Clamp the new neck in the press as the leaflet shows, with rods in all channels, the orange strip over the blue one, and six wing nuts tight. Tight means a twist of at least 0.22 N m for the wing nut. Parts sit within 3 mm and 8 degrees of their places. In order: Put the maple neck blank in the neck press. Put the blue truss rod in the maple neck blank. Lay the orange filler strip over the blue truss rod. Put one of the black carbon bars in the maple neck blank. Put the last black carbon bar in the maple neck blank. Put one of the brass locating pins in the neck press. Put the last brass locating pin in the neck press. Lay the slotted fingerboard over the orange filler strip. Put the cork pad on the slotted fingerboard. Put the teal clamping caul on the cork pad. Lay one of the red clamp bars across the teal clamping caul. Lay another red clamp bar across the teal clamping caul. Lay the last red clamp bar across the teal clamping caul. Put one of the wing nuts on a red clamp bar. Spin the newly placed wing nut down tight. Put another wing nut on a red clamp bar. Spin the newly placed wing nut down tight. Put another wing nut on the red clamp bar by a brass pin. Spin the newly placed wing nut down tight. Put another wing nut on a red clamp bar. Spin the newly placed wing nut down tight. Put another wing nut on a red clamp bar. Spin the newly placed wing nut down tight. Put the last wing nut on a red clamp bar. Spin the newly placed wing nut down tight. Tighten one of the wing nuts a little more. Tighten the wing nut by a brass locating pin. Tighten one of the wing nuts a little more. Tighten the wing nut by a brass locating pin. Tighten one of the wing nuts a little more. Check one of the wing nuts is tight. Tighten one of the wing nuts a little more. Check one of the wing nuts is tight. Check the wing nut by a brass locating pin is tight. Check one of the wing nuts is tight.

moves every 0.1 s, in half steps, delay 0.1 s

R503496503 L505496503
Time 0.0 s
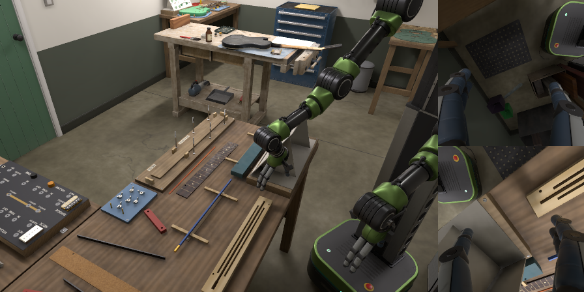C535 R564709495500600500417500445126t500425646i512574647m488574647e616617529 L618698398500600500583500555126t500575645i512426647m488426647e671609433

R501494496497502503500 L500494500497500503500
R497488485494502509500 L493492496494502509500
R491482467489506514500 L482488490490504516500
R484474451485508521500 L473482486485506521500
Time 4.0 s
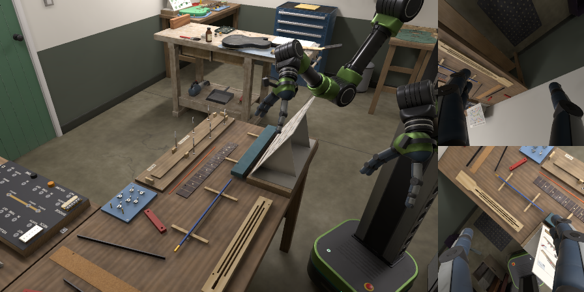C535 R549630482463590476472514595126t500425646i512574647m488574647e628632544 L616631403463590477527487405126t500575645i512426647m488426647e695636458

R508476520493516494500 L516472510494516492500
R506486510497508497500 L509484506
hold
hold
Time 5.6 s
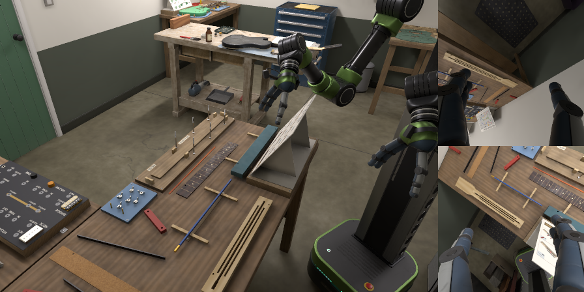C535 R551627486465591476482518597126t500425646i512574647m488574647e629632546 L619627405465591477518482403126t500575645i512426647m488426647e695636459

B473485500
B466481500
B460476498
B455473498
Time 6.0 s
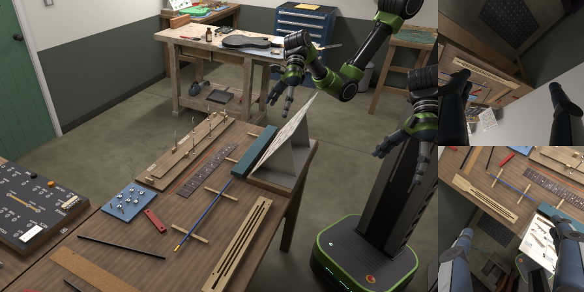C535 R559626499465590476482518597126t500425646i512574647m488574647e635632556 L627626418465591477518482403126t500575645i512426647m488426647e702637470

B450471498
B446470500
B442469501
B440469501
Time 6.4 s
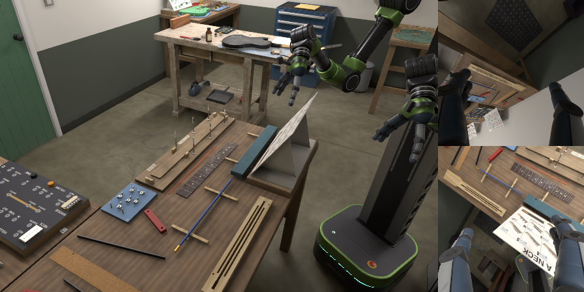C535 R569627522465591476482518597126t500425646i512574647m488574647e646632579 L636627441465591477517482403126t500575645i512426647m488426647e712636492

B438468501
B438468501
L502500500 B439468500
B441469500
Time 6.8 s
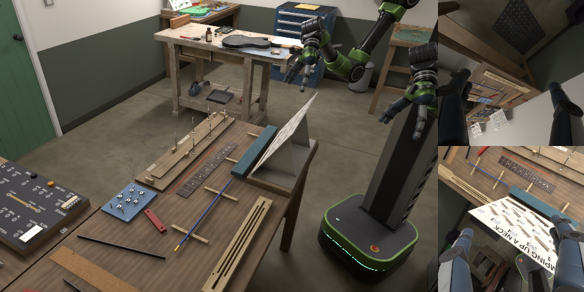C535 R585626549465590476482518597126t500425646i512574647m488574647e660632605 L653626469464591477518482403126t500575645i512426647m488426647e727637519

B444469500
B448471500
B452474500
B457477500
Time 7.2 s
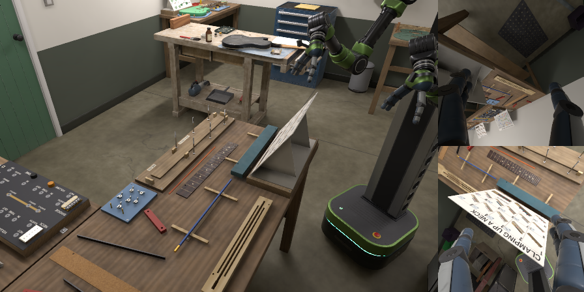C535 R597627573465590476482518597126t500425646i512574647m488574647e673632630 L664626493465591477518482403126t500575645i512426647m488426647e740636543

B464480500
B471484500
B478488500
B485492500
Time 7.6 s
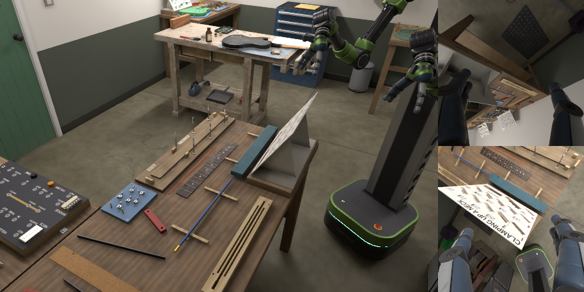C535 R605626588465590476482519597126t500425646i512574647m488574647e682632646 L673626508465591477518482403126t500575645i512426647m488426647e748636560

B493496500
hold
hold
hold
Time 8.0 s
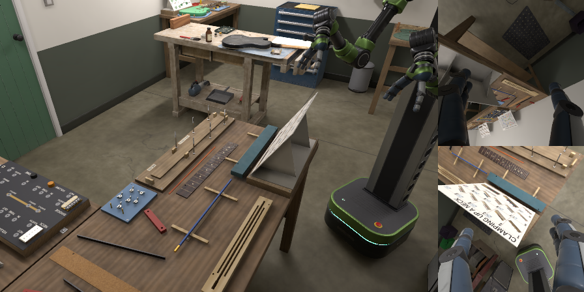C535 R606627590465590476482518597126t500425646i512574647m488574647e684632650 L674626510465591477518482403126t500575645i512426647m488426647e751636564

hold
hold
hold
hold
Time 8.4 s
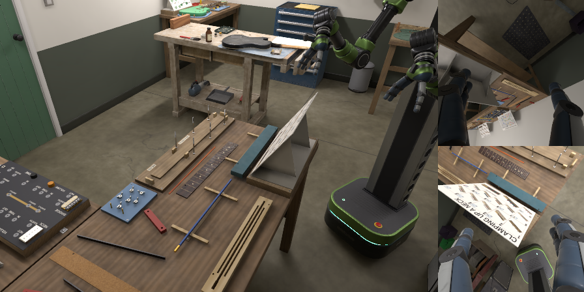C535 R606626590465590476482518597126t500425646i512574647m488574647e684632650 L674626510465591477518482403126t500575645i512426647m488426647e751637564

hold
hold
hold
hold
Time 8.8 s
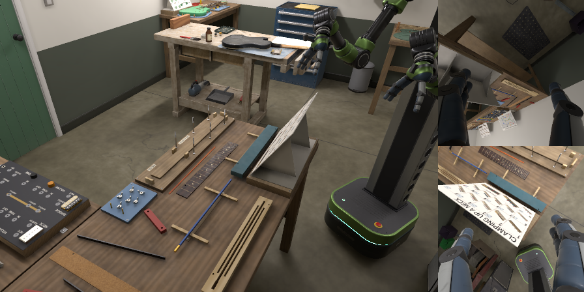C535 R606627590465591476482518597126t500425646i512574647m488574647e684632650 L674626510465591477518482403126t500575645i512426647m488426647e751636564

R504498501
hold
B501498501
R502498500 B502492502
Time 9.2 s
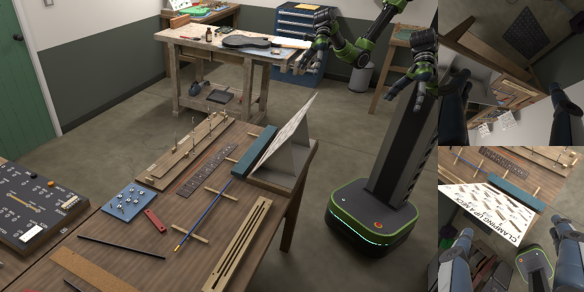C535 R606626590465590476482518597126t500425646i512574647m488574647e684632650 L674626510465591477518482403126t500575645i512426647m488426647e751637564

B503485503
B505478505
B508472507
B509465508
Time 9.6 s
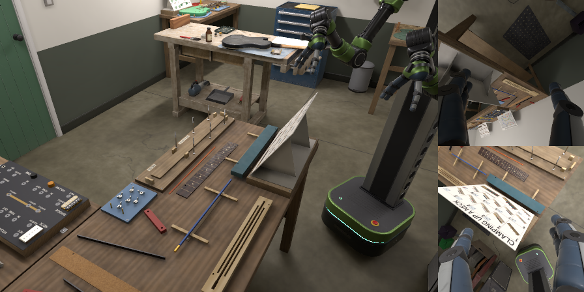C535 R602626592465590476481518596126t500425646i512574647m488574647e680632653 L671626513465591477519483403126t500575645i512426647m488426647e747636568

B510459509
B512454511
B514450512
B514446513
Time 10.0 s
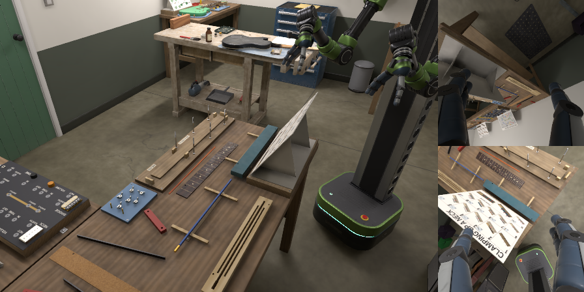C535 R588626600466590475478518596126t500425646i512574647m488574647e666632662 L660626523466591475522482404126t500575645i512426647m488426647e736636579

B515442514
B516439515
B517436515
B517435515
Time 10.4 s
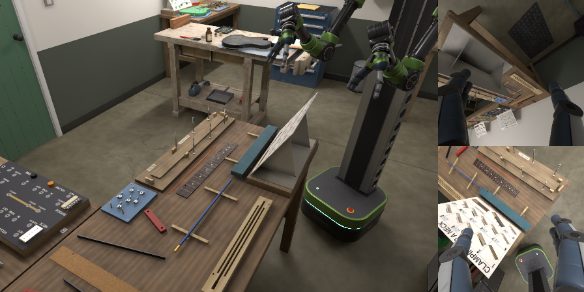C535 R570626610467590473474518595126t500425646i512574647m488574647e646632675 L645626536467591474526482405126t500575645i512426647m488426647e719636594

B518434516
B518434516
B517435516
B517437515
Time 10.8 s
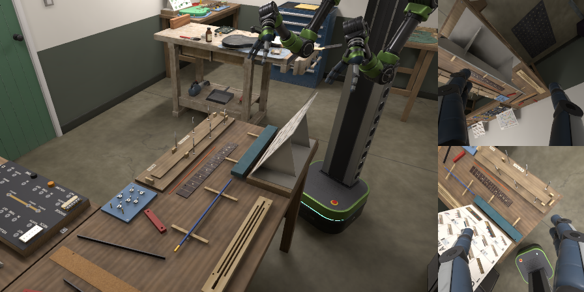C535 R549627620468591472469518593126t500425646i512574647m488574647e622632688 L627626549468591472530482406126t500575645i512426647m488426647e699636611

B516439514
B515442514
B514446513
B513450512
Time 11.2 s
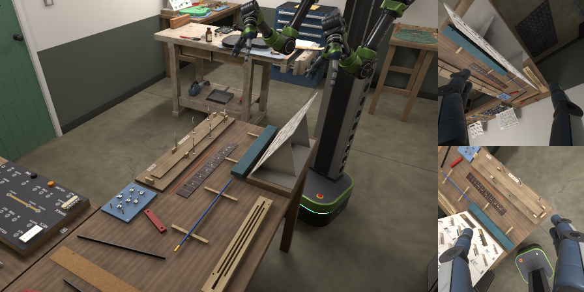C535 R530627628470591470465518592126t500425646i512574647m488574647e599632699 L611626561469591471534482408126t500575645i512426647m488426647e679636626

B512454511
B511460510
B509466508
B507473506
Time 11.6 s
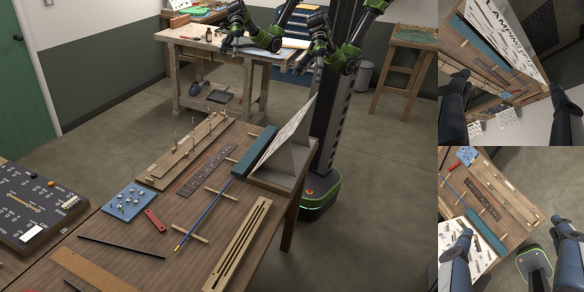C535 R515627633471591469462519591126t500425646i512574647m488574647e581632707 L598626569470591470537482409126t500575645i512426647m488426647e664637636

B505479505
B503486503
B502493502
B501497502
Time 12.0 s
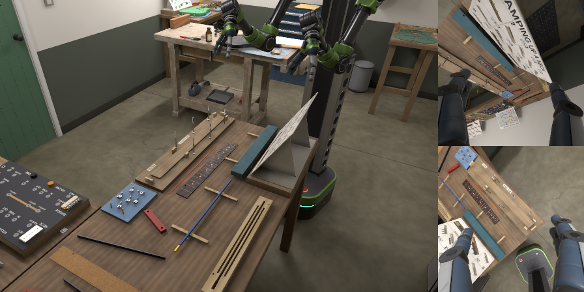C535 R509627636471591469461518590126t500425646i512574647m488574647e573632711 L593626572471591470538482409126t500575645i512426647m488426647e657637641

B500494504
B500488507
B500482511
B500476515
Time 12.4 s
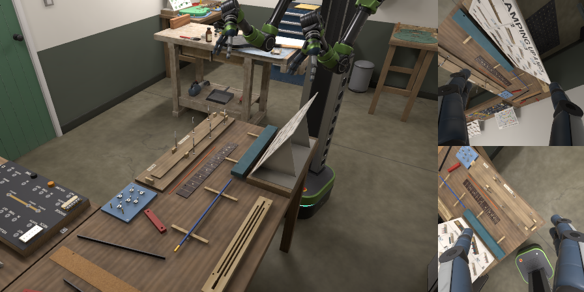C535 R509626634471590469460518590126t500425646i512574647m488574647e571632712 L594627572471591469540483410126t500575645i512426647m488426647e655637643

B500470519
B500464522
B501460525
B501455529
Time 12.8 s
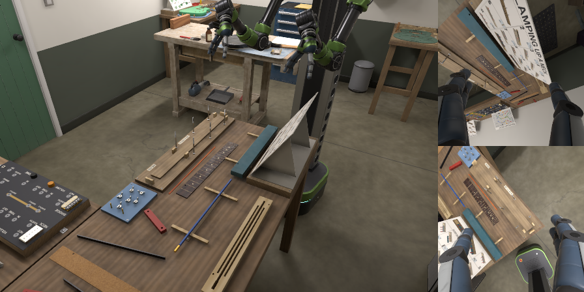C535 R503626635473591467454518587126t500425646i512574647m488574647e562632715 L592626578473591468545482413126t500575645i512426647m488426647e650636651

B501451532
B501447534
B501444536
B502441538
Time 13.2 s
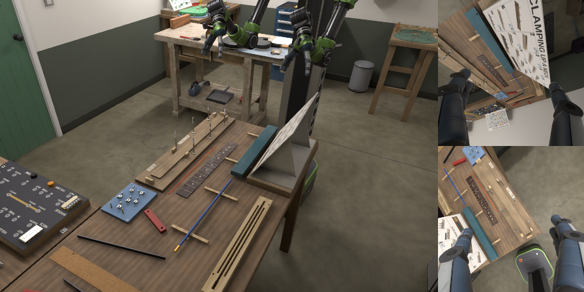C535 R496626634476590465446518582126t500425646i512574647m488574647e547632719 L590626586476591465554482417126t500575645i512426647m488426647e641636664

B502438539
B502436540
B502434542
B502433543
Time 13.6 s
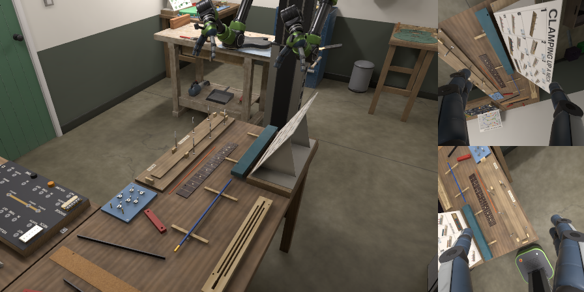C535 R487626632481590462437518575126t500425646i512574647m488574647e527632723 L585626596481591462563482425126t500575645i512426647m488426647e627636679

B502433542
B502434542
B502435542
B502436541
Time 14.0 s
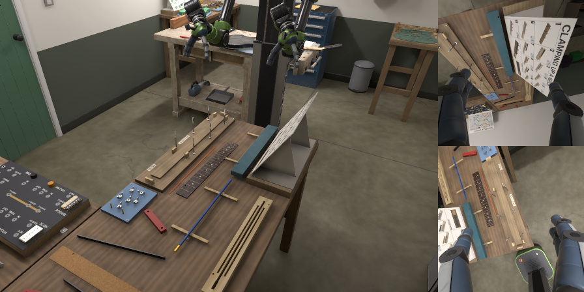C535 R477626629486590460427518566126t500425646i512574647m488574647e506632724 L579626606486591460572482433126t500575645i512426647m488426647e610636693

B502437540
B501440538
B501443536
B501446534
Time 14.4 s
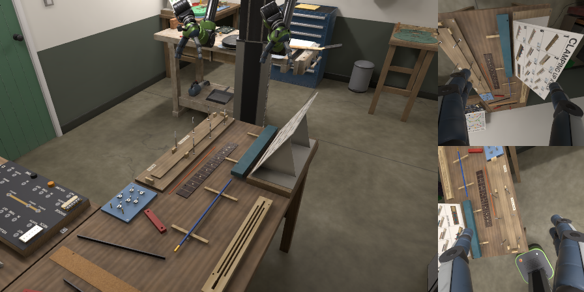C535 R468627625491591458420518557126t500425646i512574647m488574647e486632722 L573626614491591459580482442126t500575645i512426647m488426647e593636705

B501450532
B501455529
B501459526
B501464523
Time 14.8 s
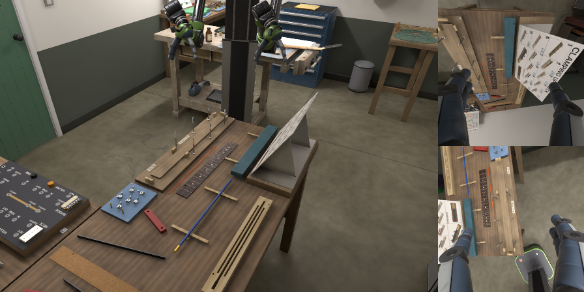C535 R462627621495590458415518549126t500425646i512574647m488574647e470632720 L567626620495591458585482450126t500575645i512426647m488426647e578636712

B500469520
B500475516
B500481512
B500487509
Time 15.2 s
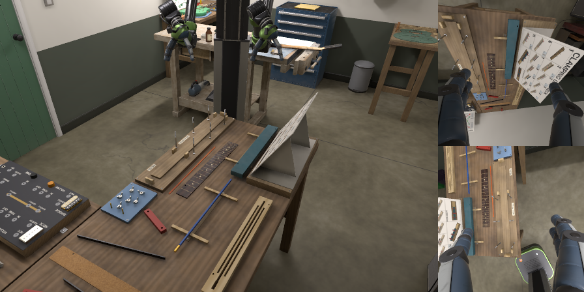C535 R458627618497590458412518545126t500425646i512574647m488574647e460632717 L563626623497591458587482455126t500575645i512426647m488426647e569637717

B500492505
hold
hold
hold
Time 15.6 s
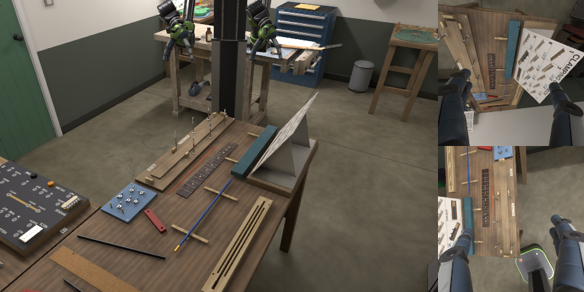C535 R458627618498591458412518543126t500425646i512574647m488574647e457632716 L563626624497591458588482456126t500575645i512426647m488426647e566637718

hold
hold
hold
B500498501
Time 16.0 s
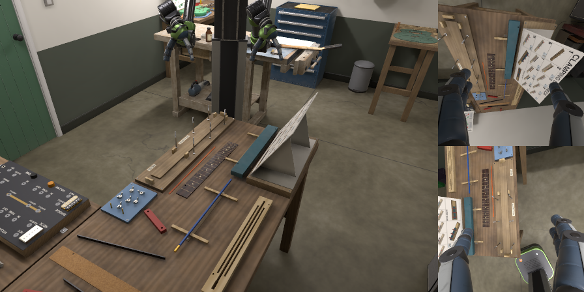C535 R458626618498590457412518543126t500425646i512574647m488574647e457632716 L563626624497591458588482456126t500575645i512426647m488426647e566636717

B500493505
B500486512
B501478518
B502469524
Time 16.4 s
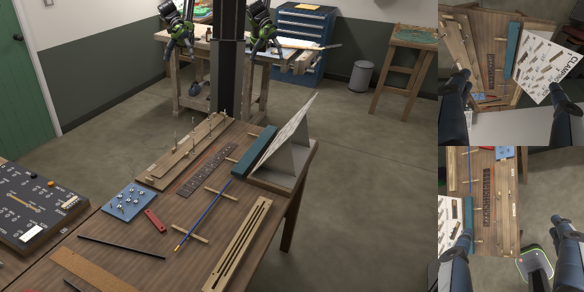C535 R459626616499590457411518541126t500425646i512574647m488574647e455632715 L564627625498591458589483458126t500575645i512426647m488426647e564636718

B502462530
B502456535
B503450539
B503445543
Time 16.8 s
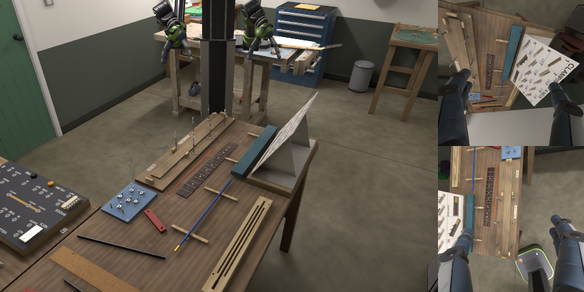C535 R456626611503591458407518533126t500425646i512574647m488574647e445632709 L560626629502591458593482467126t500575645i512426647m488426647e553636722

B504442547
B504439549
B504437550
B504436551
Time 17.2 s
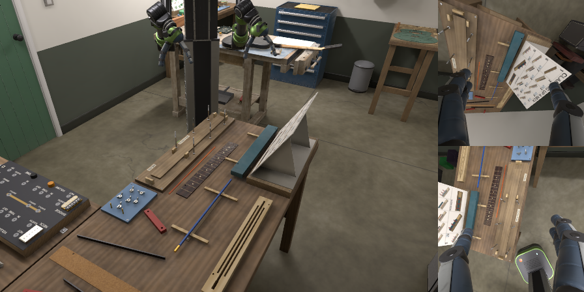C535 R456626602509590458404518519126t500425646i512574647m488574647e431632698 L556626635508591459596482480126t500575645i512426647m488426647e536636726

B505436551
B505437551
B504439549
B503442546
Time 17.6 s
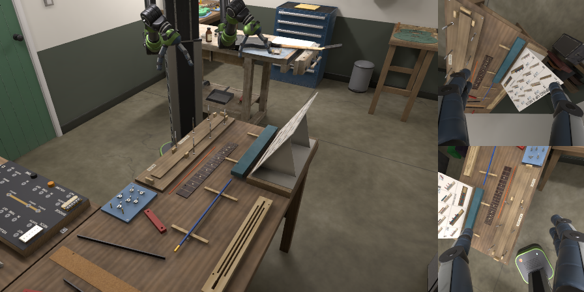C535 R456626593515590460402518504126t500425646i512574647m488574647e417632684 L550626641515591460598482495126t500575645i512426647m488426647e517636728

B503447542
B503452538
B502458533
B502465528
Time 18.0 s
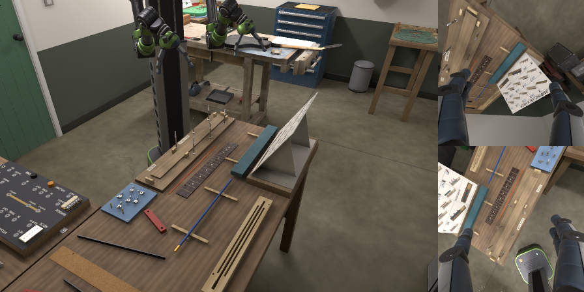C535 R457627585520590463402518492126t500425646i512574647m488574647e407632671 L544626645520591462598482508126t500575645i512426647m488426647e500636727

B501472523
B501479517
B500487510
B501495504
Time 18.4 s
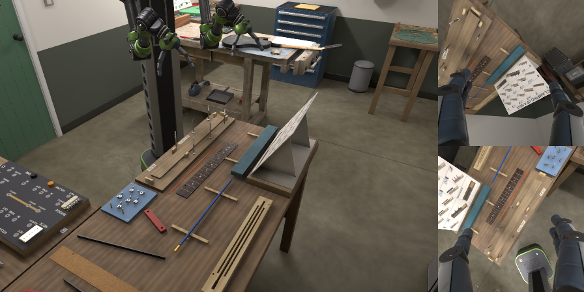C535 R458627581522591464403518486126t500425646i512574647m488574647e403632663 L541626646522591464597482514126t500575645i512426647m488426647e492637725

B502495503
B505489506
B508480511
B511472516
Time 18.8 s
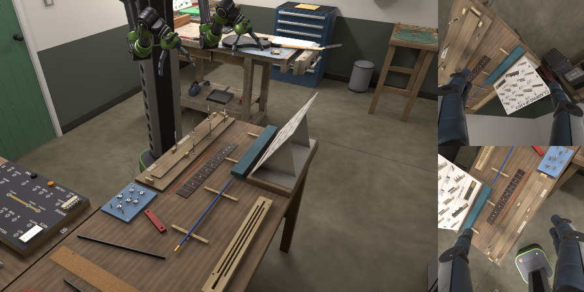C535 R460626580523590464403518484126t500425646i512574647m488574647e401632660 L542626647522591464597483515126t500575645i512426647m488426647e489636724

B514464520
B517458523
B520452527
B522447530
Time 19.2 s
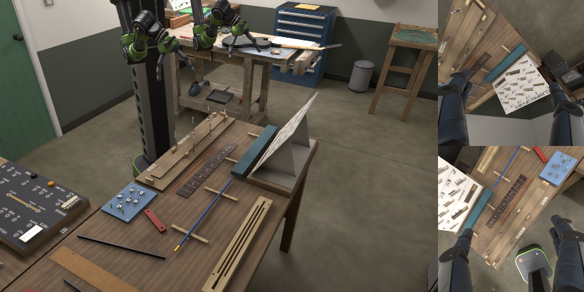C535 R459626568525590466404518478126t500425646i512574647m488574647e397632646 L537626639525591466596482521126t500575645i512426647m488426647e482636715

B524444533
B526441534
B527438535
B527437536
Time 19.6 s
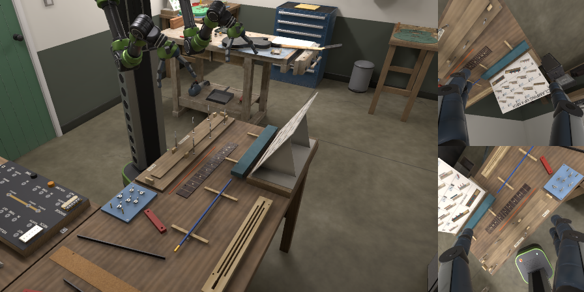C535 R463626551528590468407518469126t500425646i512574647m488574647e393632623 L533626629528591468593482531126t500575645i512426647m488426647e470636700

B527437537
B527437536
B526439535
B524442533
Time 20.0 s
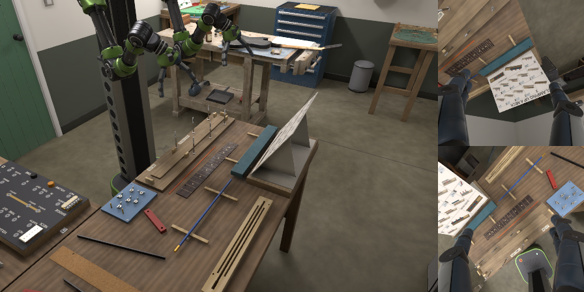C535 R468626532532590472411518459126t500425646i512574647m488574647e391632596 L529626617531591472589482541126t500575645i512426647m488426647e459636681

B522446531
B521451528
B518457525
B515463521
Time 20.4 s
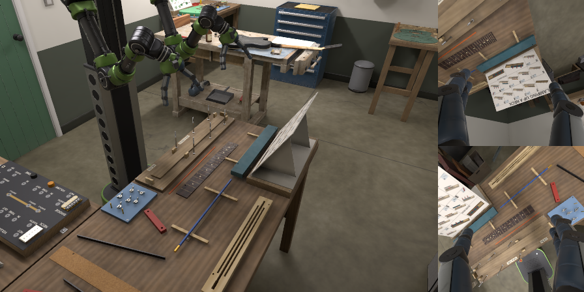C535 R473627516534591475415518451126t500425646i512574647m488574647e391632573 L526626607534591475585482549126t500575645i512426647m488426647e451637664

B512470517
B509478513
B506485508
B503493504
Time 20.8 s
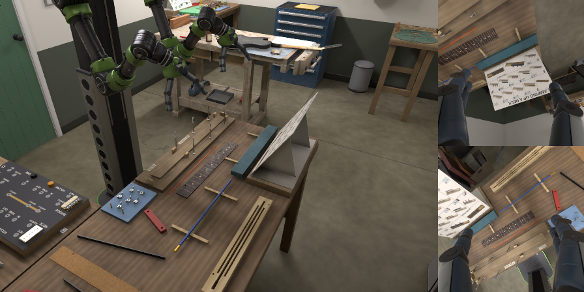C535 R477627509535591477417518447126t500425646i512574647m488574647e392632560 L526626602535591476583482553126t500575645i512426647m488426647e447637654

B504495502
B511491502
B520483504
B529475507
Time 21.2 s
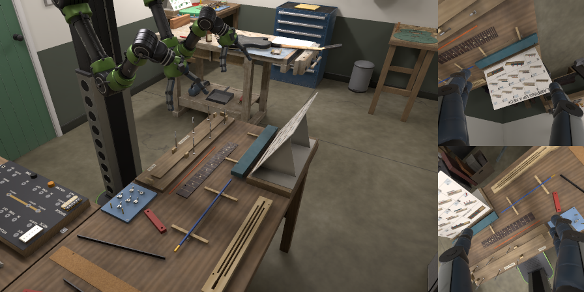C535 R479625507536590476418518446126t500425646i512574647m488574647e393632556 L527626601535590476582482554126t500575645i512426647m488426647e447637650

B536468509
B542463510
B547460510
B549459511
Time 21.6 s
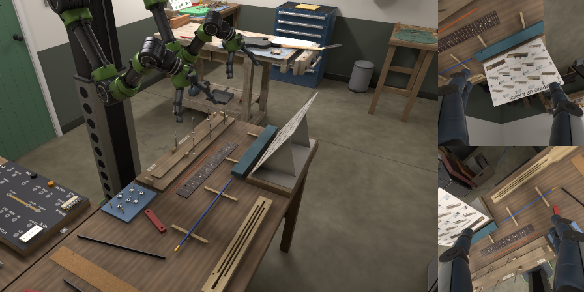C535 R489627487536591478419518444126t500425646i512574647m488574647e401632537 L534627582536591477581482556126t500575645i512426647m488426647e452636633

B549459512
B547459512
B544462511
B540466509
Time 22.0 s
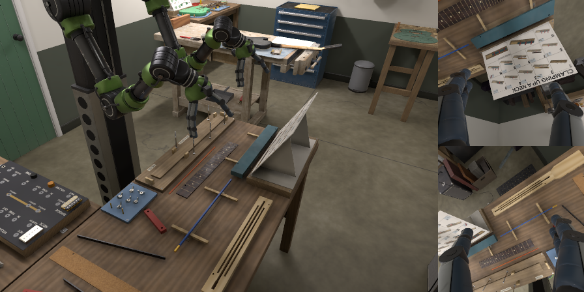C535 R502627465537591479421518441126t500425646i512574647m488574647e412632512 L544626562536591479579482559126t500575645i512426647m488426647e460636609

B534471508
B526477506
B516485504
B507494502
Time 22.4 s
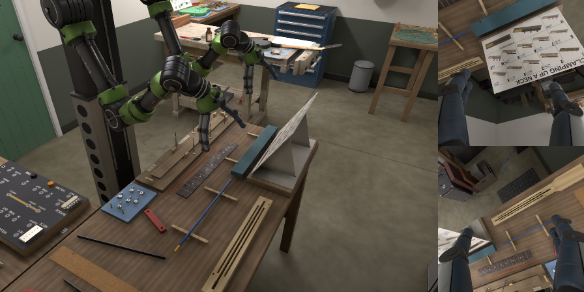C535 R511627450537591480423518439126t500425646i512574647m488574647e421632494 L550627547537591480578482560126t500575645i512426647m488426647e466637593

hold
hold
hold
hold
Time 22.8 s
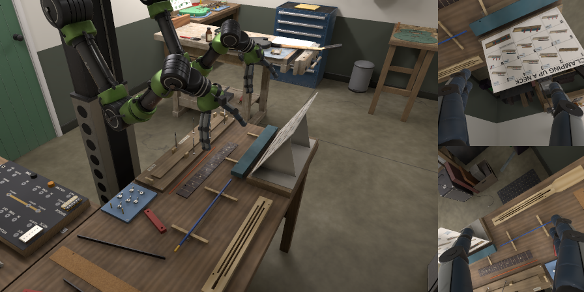C535 R511626451538590480423518439126t500425646i512574647m488574647e422632492 L550626549537591479577482561126t500575645i512426647m488426647e467637591

hold
hold
hold
hold
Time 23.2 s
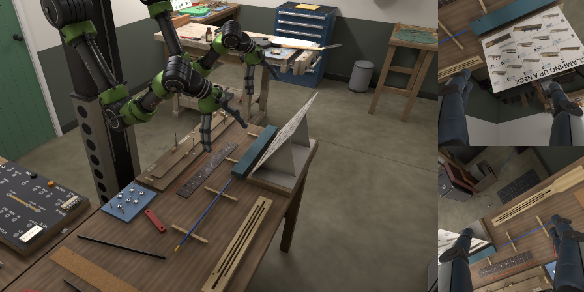C535 R511627450537591480423518439126t500425646i512574647m488574647e422632492 L551627547537591480578482561126t500575645i512426647m488426647e467636590

hold
hold
hold
hold
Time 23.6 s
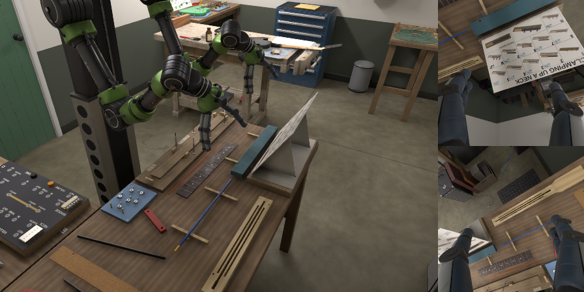C535 R511626451537590480423518439126t500425646i512574647m488574647e422632492 L550626548537591479577482561126t500575645i512426647m488426647e467637591

R499504494502506500500t500502500i500498500m500498500 L495502503
R498506489503512503500t500511500i500489500m500489500 L490504510
R496510481507518504500t500512500i500488500m500488500 L480508516
R496514474509524504500t500511500i500489500m500489500 L473512520
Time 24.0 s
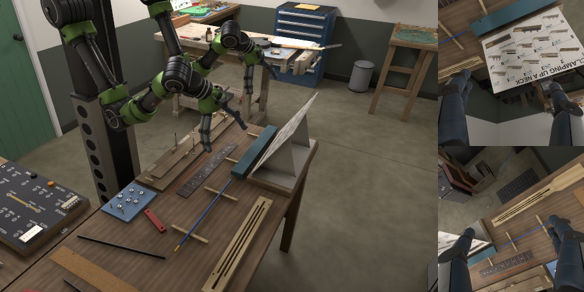C535 R511627449536591480420518442119t500431646i512567647m488567647e422632492 L550627548537591479578482561126t500575645i512426647m488426647e467637591

R497518469511530505500t500510499i500490499m500490499 L470516524
R496522462511534507500t500511500i500489500m500489500 L468518523
R497524460511536507500t500504500i500497500m500497500 L468520525
R497524460513536507500t500517501i500487501m500487501 L468520525
